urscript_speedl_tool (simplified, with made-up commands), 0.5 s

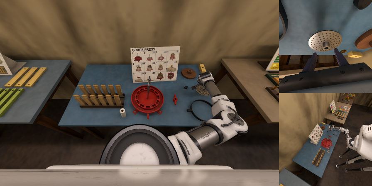R 550 638 521, 53 79 30, -50 1 87, 56. Base. Head 0 54. Camera 1465, 0 81 58, 100 0 0

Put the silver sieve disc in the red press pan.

speedl(in_tool([0.001, 0.002, 0.008, 0.00, 0.00, 0.00]), a=5)
rq_move(126)
set_base([0.000, 0.000, 0.000])
set_head([0.00, 0.00])
